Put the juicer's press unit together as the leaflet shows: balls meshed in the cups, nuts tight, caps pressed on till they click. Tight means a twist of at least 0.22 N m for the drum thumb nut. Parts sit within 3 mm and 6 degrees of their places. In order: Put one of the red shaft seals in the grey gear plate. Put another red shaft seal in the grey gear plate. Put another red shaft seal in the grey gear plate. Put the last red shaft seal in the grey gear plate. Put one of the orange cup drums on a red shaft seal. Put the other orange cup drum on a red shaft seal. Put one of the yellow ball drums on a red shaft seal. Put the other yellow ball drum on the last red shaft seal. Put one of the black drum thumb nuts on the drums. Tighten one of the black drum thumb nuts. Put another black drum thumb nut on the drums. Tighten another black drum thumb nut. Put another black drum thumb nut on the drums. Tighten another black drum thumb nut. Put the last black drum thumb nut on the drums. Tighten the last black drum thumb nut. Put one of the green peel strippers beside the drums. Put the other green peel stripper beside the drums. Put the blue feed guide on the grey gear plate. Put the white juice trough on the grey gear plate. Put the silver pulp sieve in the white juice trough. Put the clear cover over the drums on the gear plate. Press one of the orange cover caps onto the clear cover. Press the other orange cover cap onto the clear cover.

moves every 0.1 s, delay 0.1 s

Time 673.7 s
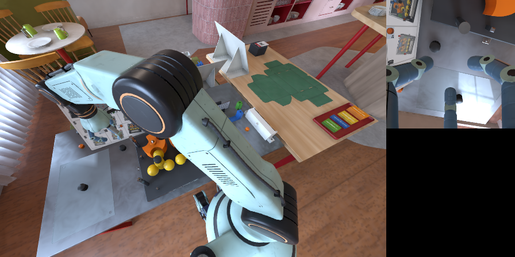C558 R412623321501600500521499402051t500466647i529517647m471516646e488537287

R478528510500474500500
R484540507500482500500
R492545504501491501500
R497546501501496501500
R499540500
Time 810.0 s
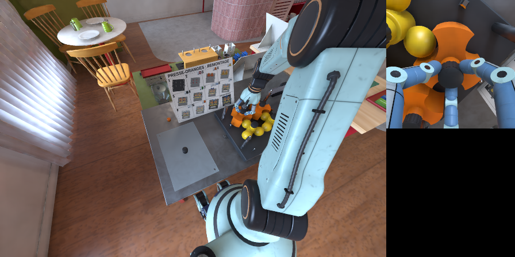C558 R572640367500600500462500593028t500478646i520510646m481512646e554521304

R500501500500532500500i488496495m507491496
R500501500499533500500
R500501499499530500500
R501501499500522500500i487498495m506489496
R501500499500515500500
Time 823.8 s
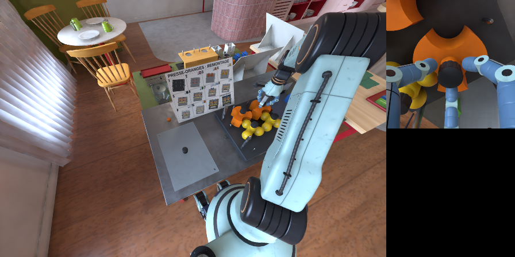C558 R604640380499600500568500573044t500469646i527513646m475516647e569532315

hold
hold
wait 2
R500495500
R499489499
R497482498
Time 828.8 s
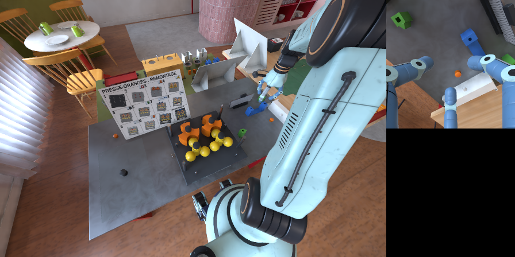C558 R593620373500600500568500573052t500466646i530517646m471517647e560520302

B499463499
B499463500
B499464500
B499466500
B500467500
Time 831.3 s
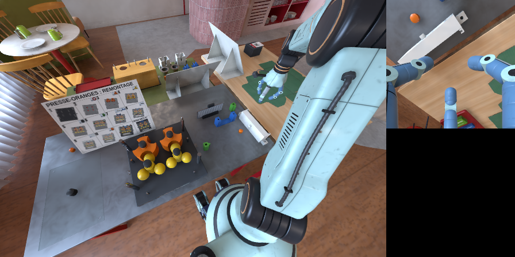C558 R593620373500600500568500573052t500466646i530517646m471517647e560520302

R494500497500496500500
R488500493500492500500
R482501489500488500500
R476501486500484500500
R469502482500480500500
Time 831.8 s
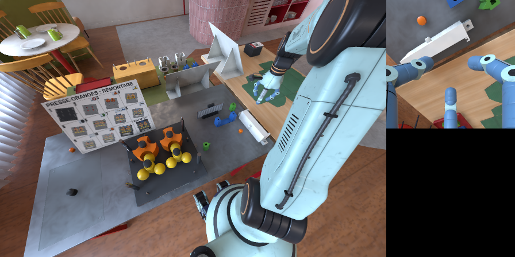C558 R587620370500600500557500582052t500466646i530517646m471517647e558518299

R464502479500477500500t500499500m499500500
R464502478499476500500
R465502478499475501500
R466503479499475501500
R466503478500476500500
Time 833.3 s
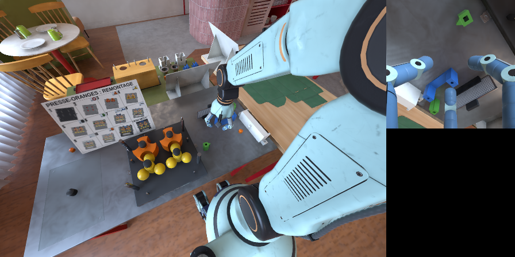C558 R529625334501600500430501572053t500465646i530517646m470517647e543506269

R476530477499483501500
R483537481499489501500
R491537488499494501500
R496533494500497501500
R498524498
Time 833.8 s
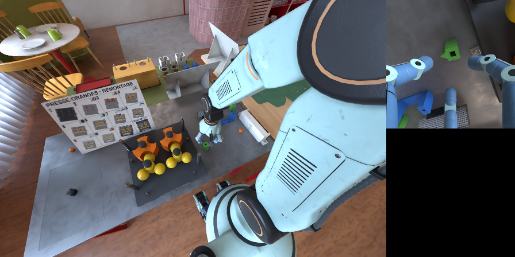C558 R519643324501600499415501553053t500465646i530517646m470517647e539509277

R499517499
R500509500
hold
hold
R500502500
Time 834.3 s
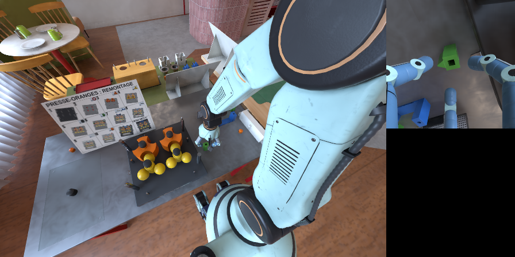C558 R519649324500600500415500553053t500465646i530517646m470517647e536511284

R501505500i499500500m501500500
R501507500t500504499i495498499m506497498
R501509500t500499500i500501500m501500500
R501511500t500506499i493496498m507496498
R501512499t500499501i501501501m499501501
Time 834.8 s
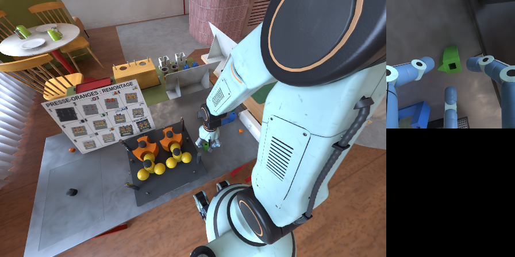C558 R519653324500600500415500553048t500467646i528516646m473516646e535513286

R500513499t500505499i494496499m506497499
R499513499t500499501i502501501m498501501
R500512499t500500501
R500509500t500499501
R500507501
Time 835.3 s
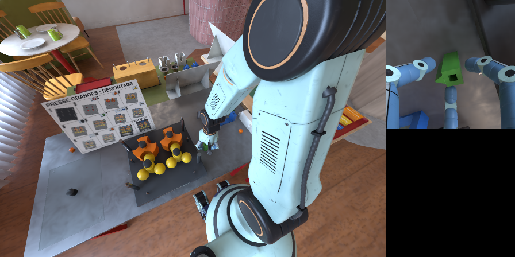C558 R519660323500600500415500553045t500468647i526515646m474515646e532516293

R500505500
R500503500
hold
hold
Rt500505499i496498500m504498500
hold
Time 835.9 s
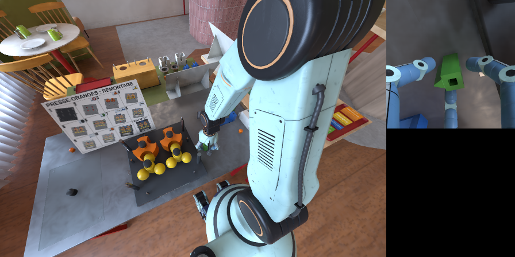C558 R519661324500600500415500553046t500469647i527516646m473515646e531517295

Rt500505500
Rt500503499i497498499m503498499
Rt500510497i487492495m513492495
Rt500504499i495497499m505497499
Rt500508498i489494496m511494496
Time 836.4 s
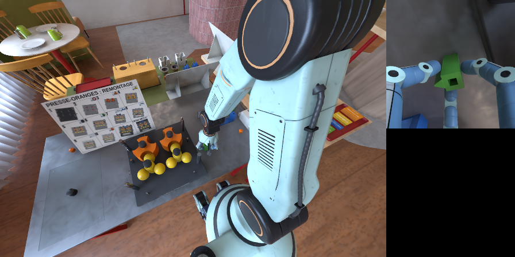C558 R519661324500600500415500553027t500478645i518511644m482510644e531517295

Rt500516493i481489489m519489489
Rt500523488i473484482m527485482
Rt500522487i473484481m526486481
Rt500520489i475484482m524488484
Ri476484483m523489485
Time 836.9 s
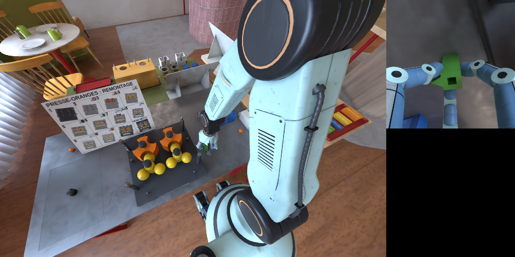C558 R519661324500600500415500553021t500481644i516511644m485508643e531517295

Rm523488485
Ri475483482
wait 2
Rt500516492i480485487m519491489
Rt500513493i483487489m516493491
Rt500511495i486488491m514495493
Rt500510495i487489492m512496494
Rt500510496i488490493m511496495
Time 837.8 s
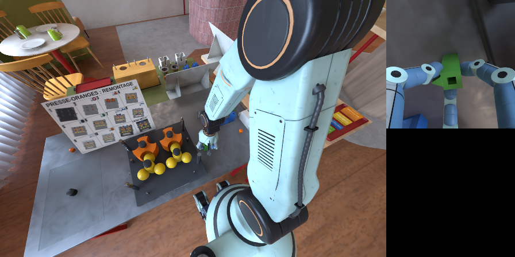C558 R519661324500600500415500553022t500480644i517510644m485508643e531517295

hold
Rm510496495
R500497500
R501493500t500509496i488491494m509497496
R501487500i489491494m508498496
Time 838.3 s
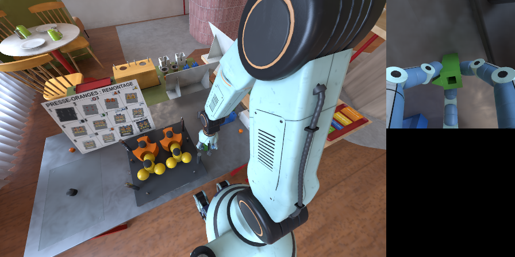C558 R519661324500600500415500553023t500480645i518510644m485508644e531517294

R500481500t500508496m508498497
R499475501499499500500i490491494m507498497
R499470502
R498465504500499500500
R497460505500498500500t500509496i488491493m509497496
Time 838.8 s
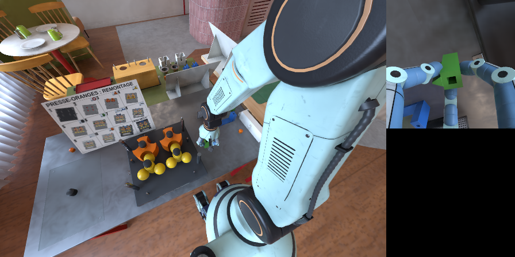C558 R519649324500600499415500552023t500479645i518510645m485509644e536511284

R497457505499497500500t500510496i488490493m509496496
R496454506499497500500
R493455505499496500500
R487457503499496499500
R478466499499496499500t500509496i488491493m508497496
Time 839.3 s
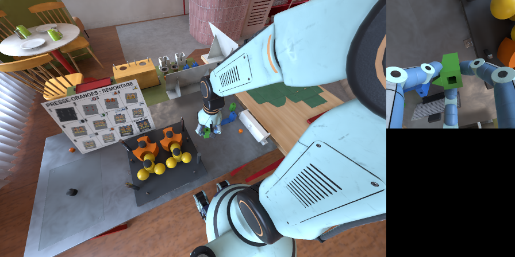C558 R517625327500600499412500547023t500479645i518510644m485509644e543506267

R467477495499496500500i489491493m507497497
R460489491499497500500
R457497488499497500500t501508496i490491494m507498497
R456500487499497501500i489491494
R457501487499497501500t501509496m507497497
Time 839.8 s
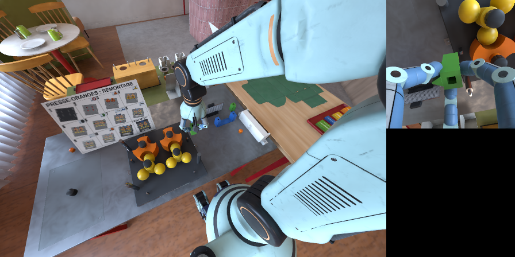C558 R499614323501600498409502541023t500479645i518510644m485509644e543506266

R457501487499497501500t501510496i487490493m509496496
R456501486499497501500t501511495i486489492m510496495
R456501486499497501500t501511495
R455501486499497501500t501511495
R456501487499497501500t501510495i487490492m509496496
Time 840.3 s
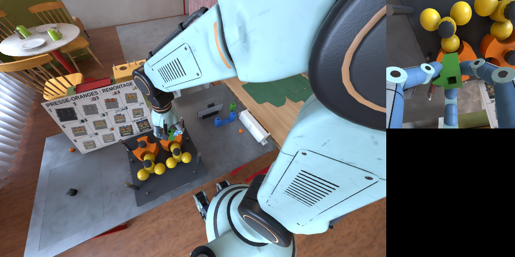C558 R475614316501600497407502536023t500480644i518509644m485509644e534508272

R454501488500497501500
R454501488500497501500
R456501487499497501500t501511495i486489491m509495495
R456500487499497501500t501512495i485489491m510495495
R457500487499497500500t501512495i484488491
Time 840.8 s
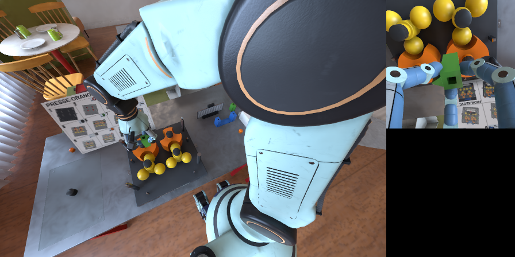C558 R450614309501600496405502531023t500480644i518510644m485509644e519513277

R457503487499497501500t501512495
R458508487499497501500t501512495
R465515490500498501500
R477524494500498501500t501511495i486489492m508496496
R489527497t501510495i488490493m507496497
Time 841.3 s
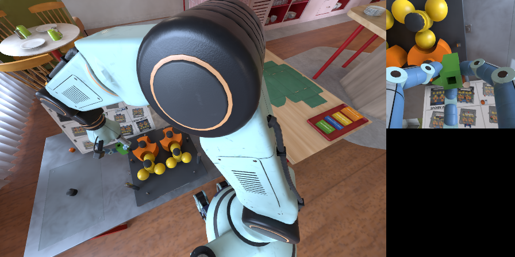C558 R428618303502600495403503526022t500480645i518509644m485509644e503522279

R496525499t501510495m506497497
R500520500t501510496m506497498
R501515500t501510496
R500509500t501510495i487490492m506497497
hold
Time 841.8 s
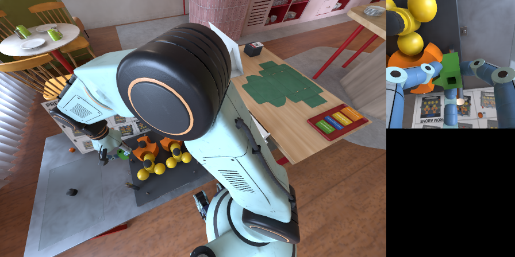C558 R425630302501600495403502525023t500479645i518510644m485509644e497526281

Rt501509496i489491494m505498498
Rt501509496i489490493
Rt501510496i487489492m507497497
Rt501510495
Rt501510495
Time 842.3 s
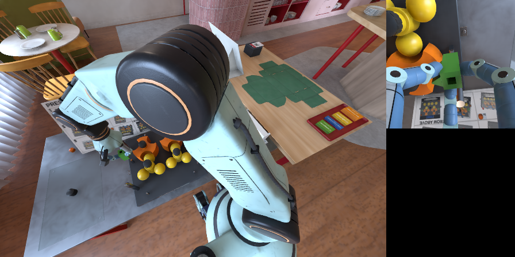C558 R425631302501600495403502525023t500479644i518510644m485509644e497526281

R500501500t501510495m506497497
R501503501
R501506501501501500500t501511496m507497497
R500508500t501511495i486488491m508496496
R499510500501501500500
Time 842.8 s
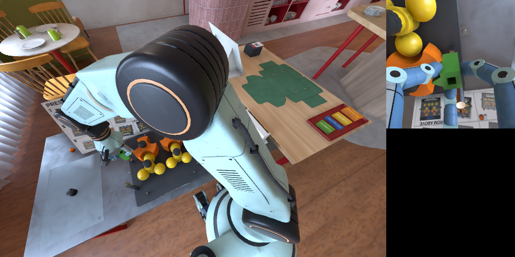C558 R425632302501600496403502525023t500479644i518510644m485509644e496527281

R499510500
R499509500502501500500t501511495i487489492m506497497
R500509500
R500509500t501510495m506498497
R500510500501501500500
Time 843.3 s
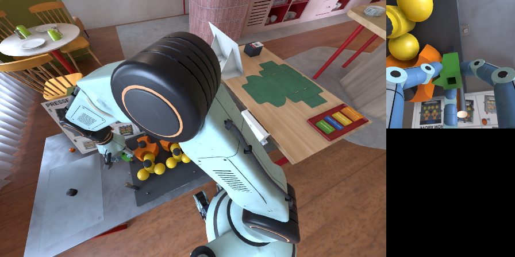C558 R425638302501600498404502527023t500480645i518510644m485509644e494528281

R500509500
R499506500501500500500t501511495i487488491m506497497
R500503500501500500500t501512494i485487490m508496496
R500501500t501513494m509496496
Rt501513494
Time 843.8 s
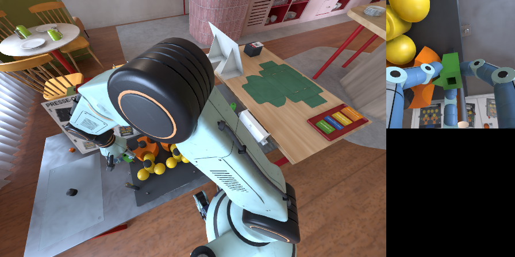C558 R425642302501600500404501528023t500480644i517510644m485509644e493530282

Rt501513494i484487490
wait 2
R501501500
R501502500
R500502500t501512494i485487490m508496496
R500502500t501512494
R500502500t501513494
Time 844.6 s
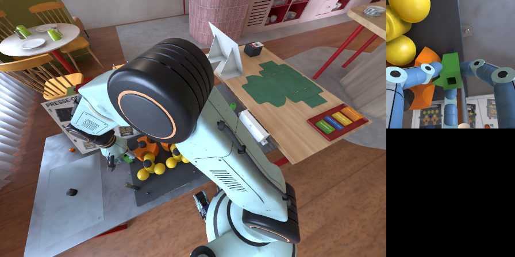C558 R425642302501600500404501528022t500480644i517510644m485509644e492530282

R500502500
R500502500t501513494i484486489
R500502500
R500502500
R500502500
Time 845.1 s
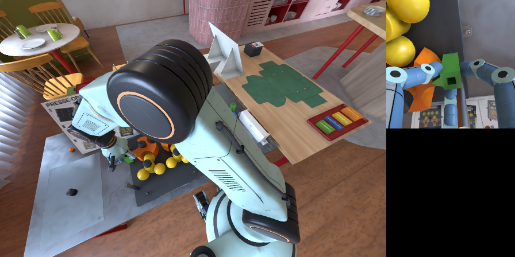C558 R425643302501600500404501528022t500480644i517510644m485509644e492531282

R500502500
R500502500
R500503500t501513493
R500503500t501514493
R501502500t501514493
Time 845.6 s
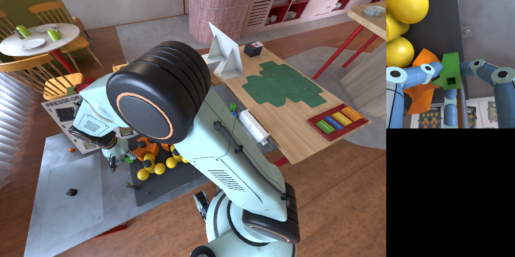C558 R425645302501600500404501528022t500480644i517510644m485508644e492531282

R501503500t501514494i483485489
R500504500t501514494m509495496
R500504500t501514493
R500504500t501514493i486487491m508496496
R500505500t501512495i487487492m507497497
